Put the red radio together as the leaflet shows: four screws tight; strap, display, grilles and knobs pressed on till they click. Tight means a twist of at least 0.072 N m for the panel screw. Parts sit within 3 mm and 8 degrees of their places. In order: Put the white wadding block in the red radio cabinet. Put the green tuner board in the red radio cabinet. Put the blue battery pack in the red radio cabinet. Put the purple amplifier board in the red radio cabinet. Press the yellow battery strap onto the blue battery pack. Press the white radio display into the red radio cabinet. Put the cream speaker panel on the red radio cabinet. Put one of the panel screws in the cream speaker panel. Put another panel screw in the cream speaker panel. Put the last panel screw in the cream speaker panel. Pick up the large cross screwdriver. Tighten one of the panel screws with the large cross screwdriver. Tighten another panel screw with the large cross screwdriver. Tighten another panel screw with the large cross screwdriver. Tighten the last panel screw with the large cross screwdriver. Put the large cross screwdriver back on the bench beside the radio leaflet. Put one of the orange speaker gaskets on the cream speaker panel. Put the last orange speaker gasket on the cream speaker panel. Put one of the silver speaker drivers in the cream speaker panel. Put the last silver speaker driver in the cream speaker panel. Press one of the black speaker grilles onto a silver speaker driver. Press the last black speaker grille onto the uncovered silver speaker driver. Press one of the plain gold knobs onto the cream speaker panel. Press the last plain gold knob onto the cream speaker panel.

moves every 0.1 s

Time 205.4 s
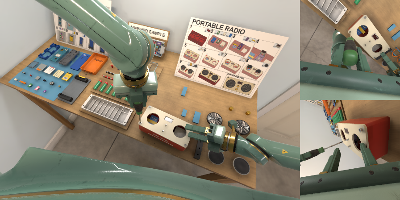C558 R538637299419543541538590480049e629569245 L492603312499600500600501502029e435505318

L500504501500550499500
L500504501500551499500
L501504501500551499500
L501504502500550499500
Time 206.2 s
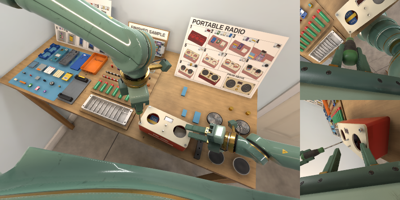C558 R538637299419543541538590480049e630569245 L491603312498600501520501402029e429516321

hold
hold
L502504501500522498500
L502504501500544498500
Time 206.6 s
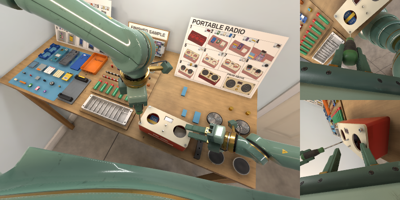C558 R538637299419543541538590480049e630569245 L492604312498600501505501400029e429517321

L502504501500551498500
L501504501499551499500
L501504501499552499500
L501504500500552499500
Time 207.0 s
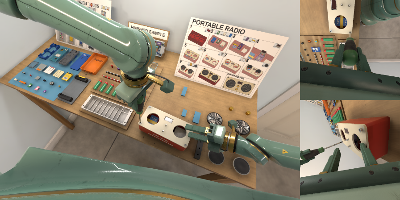C558 R538637299419543541538590480049e630569245 L492604312498600501434499425029e426523322

L501504500500552498500
L501504501499549498500
L501504501499531499500
hold
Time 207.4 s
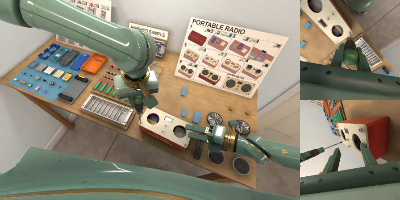C558 R538637299419543541538590480049e630569245 L492604312498600501402498481029e425528322

L501504500500502498500
hold
hold
L501504500500522498500
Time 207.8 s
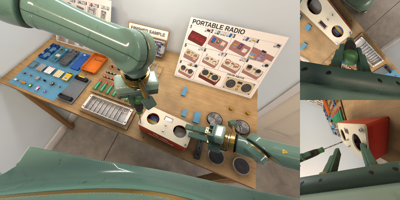C558 R538637299419543541538590480049e630569245 L492604312498600501402498482029e425528322

L501504500500543499500
L501504500499551499500
L501504501499549499500
L501504501500531498500
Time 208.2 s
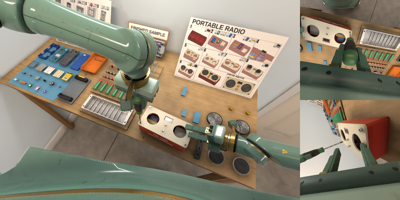C558 R538637299419543541538590480049e630569245 L492604312498600501412498548029e424532322

L501504500500512498500
hold
hold
L501504501500497498500
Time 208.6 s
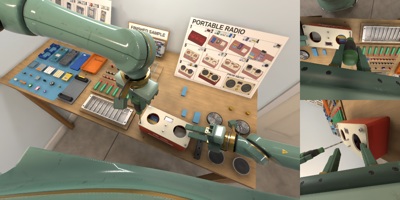C558 R538637299419543541538590480049e630569245 L492604312498600501417498556029e423533322

L501502501500493498500
L501496501500494498500
L501490501500494499500
L501490500500477499500
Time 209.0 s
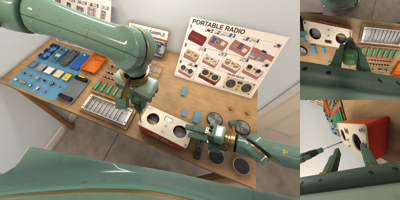C558 R538637298419543541538590480049e630569245 L492602312499600501412499548029e423531322

L500496500500458499500
L500499500500450500500
L500499500500449500500
L500499500500448500500
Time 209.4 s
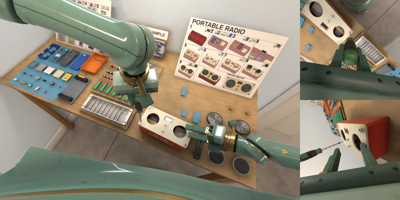C558 R538637299419543541538590480049e630569245 L492601312500600501402500479029e424525321

L499500500500448500500
L499500501500448500500
L500500500500448500500
L500500500500447500500
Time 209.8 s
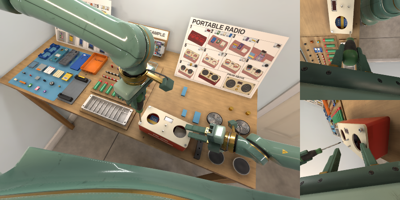C558 R538637299419543541538590480049e630569245 L492601312500600501447501415029e426519321

L500499500500448500500
L500499500500448500500
L500499501500451500500
L502495507500465500500
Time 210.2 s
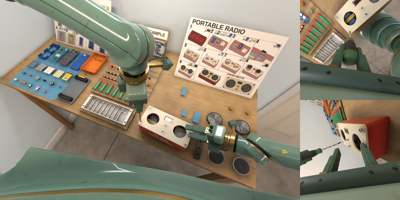C558 R538637299419543541538590480049e629569245 L492601312499600501522501402029e429512319

L506492512500479500500
L509494517500484499500
L510498520500483499500
L510500521501482500500
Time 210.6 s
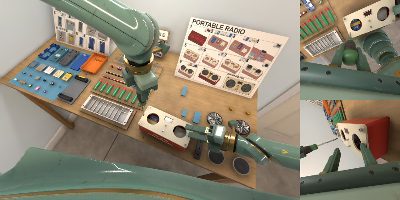C558 R538637299419543541538590480049e630569245 L495598319500600500550500414029e432510319

L510500521501481500500
L510499521500481500500
L510501520500482500500
L509505517501485500500
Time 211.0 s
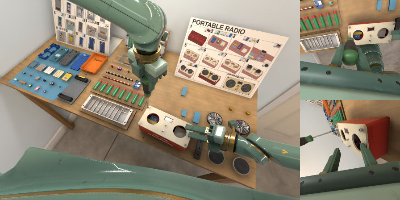C558 R538637299419543541538590480049e630569245 L500598328500600500573500432029e437510319

L506508513501489499500
L503506507500494499500
hold
hold
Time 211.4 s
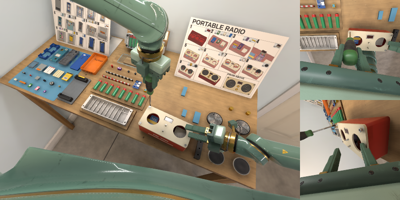C558 R538637299419543541538590480049e630569245 L501601331500600501580500440029e439512320

hold
L499500499
L498501498
L498504499
